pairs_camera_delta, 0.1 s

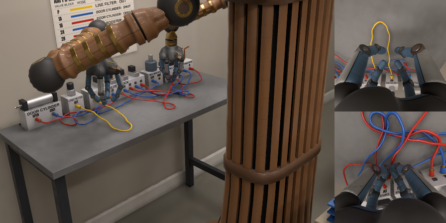R 24 -170 2159, 2 90 45, -90 -18 40, 0, tips 0 -5 178, 10 5 180, -1 14 177, -14 -1 175. L -255 -56 1734, 4 92 40, -4 40 -92, 42, tips 0 31 179, 30 0 179, 0 -31 179, -31 0 179. Base. Camera 766, -4 -92 -40

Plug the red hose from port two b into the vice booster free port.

R: position x=+2 y=+3 z=-4 rotation rx=+0.5 ry=-9.8 rz=-4.0 thumb thumb_x=+0 thumb_y=+21 thumb_z=-15 index index_x=-35 index_y=-5 index_z=-26 middle middle_x=+1 middle_y=-27 middle_z=-19 ring ring_x=+23 ring_y=+1 ring_z=-16 | L: position x=+0 y=+0 z=+0 thumb thumb_x=+0 thumb_y=+0 thumb_z=+0 index index_x=+0 index_y=+0 index_z=+0 middle middle_x=+0 middle_y=-1 middle_z=+1 ring ring_x=+0 ring_y=+0 ring_z=+0 | base forward=+0 left=+0 turn_left=+0.0
